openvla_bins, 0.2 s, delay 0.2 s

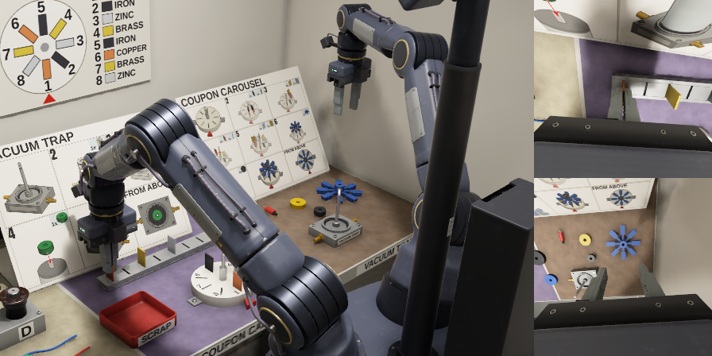R 196 -176 1904, -5 89 45, 71 -28 64, 50. L -322 180 1571, -5 89 45, 72 -28 64, 2. Base. Camera 930, 5 -89 -45

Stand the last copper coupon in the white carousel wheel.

128 128 128 128 128 128 115 130 110 119 128 125 126 0 128 128 128
